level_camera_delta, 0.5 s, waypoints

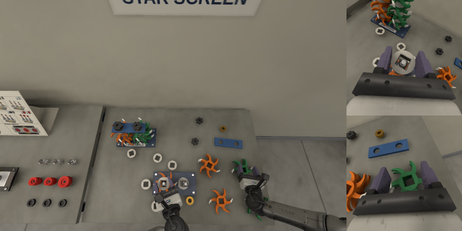R 391 831 60, 13 45 88, 99 0 -15, 67. L -43 696 -7, -33 45 83, 93 0 37, 51. Base. Head 0 66. Camera 918, 0 91 41, 100 0 0

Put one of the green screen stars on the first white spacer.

R502529498500499500500 L499575500500500500493 B500500500 E500500
